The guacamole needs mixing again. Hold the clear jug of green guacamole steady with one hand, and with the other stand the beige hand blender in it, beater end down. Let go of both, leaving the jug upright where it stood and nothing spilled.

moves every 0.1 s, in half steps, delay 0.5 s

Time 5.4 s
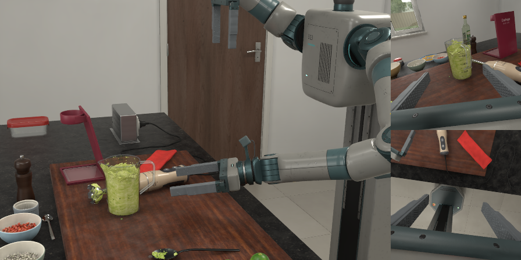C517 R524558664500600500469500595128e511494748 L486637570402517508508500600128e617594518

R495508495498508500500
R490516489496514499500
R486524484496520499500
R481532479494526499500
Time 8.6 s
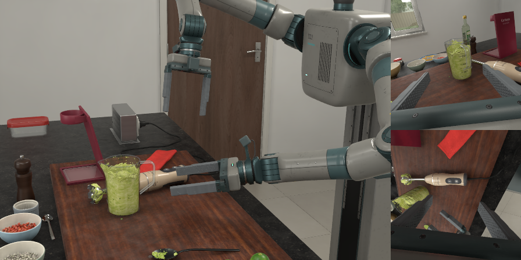C517 R492607629490595471593519531111e499512729 L486637570402517508508500600128e617594518

R476542481488550497497
R477542484489548495500
R477542486489550495500
R479540486489550495500e495526462
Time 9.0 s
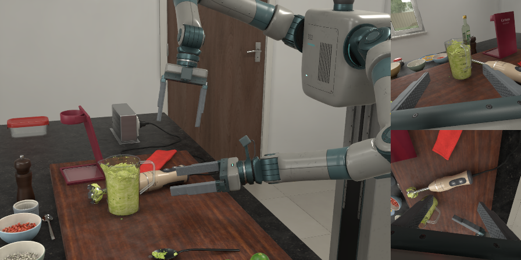C517 R487614625485594470598517504108e499514723 L486637570402517508508500600128e617594518

R479538486488550497500
R480538489490550498500
R480538489490550498496
R480536491489550495500
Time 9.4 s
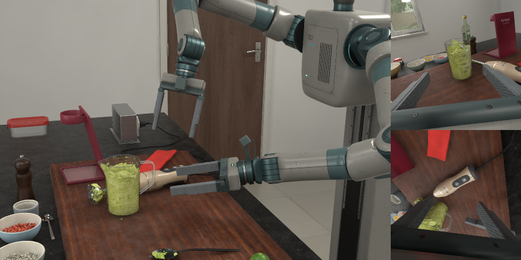C517 R483621622479593469596514477105e498517718 L486637570402517508508500600128e617594518

R482536491489550495500
R483532494489546495500
R485530496490542498500e499530471
R488524497492536498500e500524477
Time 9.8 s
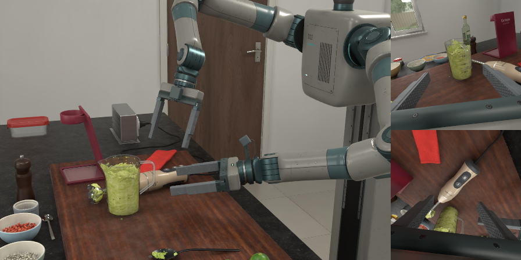C517 R480627619473592471587510451105e497521712 L486636570402517508508500600128e617594518

R490520498494530499500
R494514499496524499500
R496510501496518499500
hold
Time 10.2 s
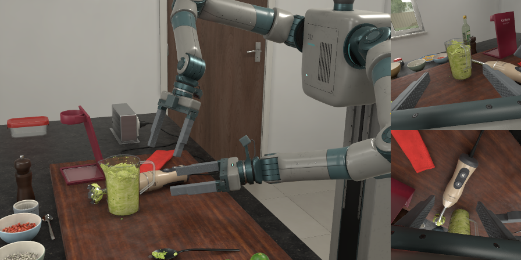C517 R477633618468591474571505430101e496526708 L486637570402517508508500600128e617594518

hold
hold
hold
hold
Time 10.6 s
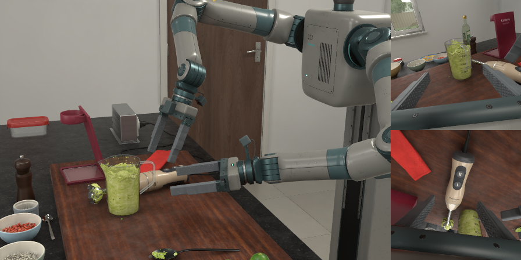C517 R475636617465591476559501419101e496530705 L486636570402517508508500600128e617594518

hold
R503498505
R503496505
hold
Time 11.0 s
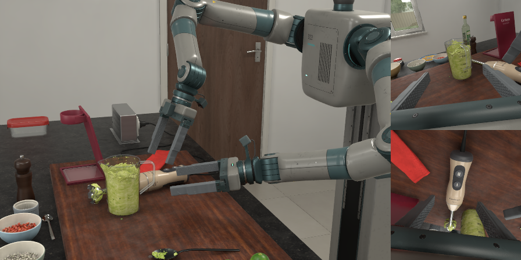C517 R474638617464591477554500416101e496531704 L486637570402517508508500600128e617594518

hold
hold
R500504502500500500497
R498510501500500500495
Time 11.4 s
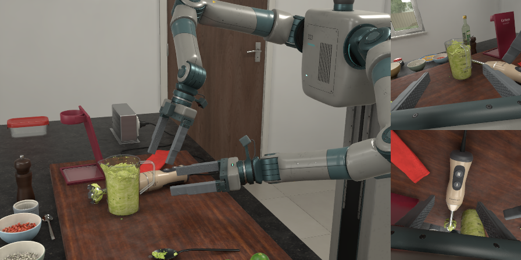C517 R474638617464591477554500416101e496531704 L486636570402517508508500600128e617594518

R494520499
R490528498500500500497
R487538495
R484546492500500500497
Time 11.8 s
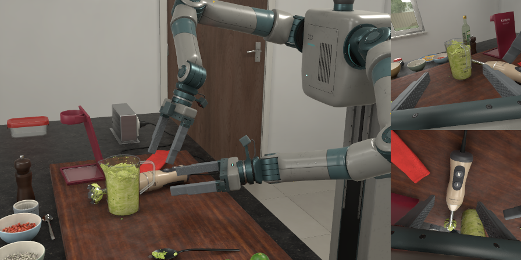C517 R474637617464590477554500416101e496530705 L486636570402517508508500600128e617594518

R482550491
R480552491500500500496
R480552491
R480552491e496568493
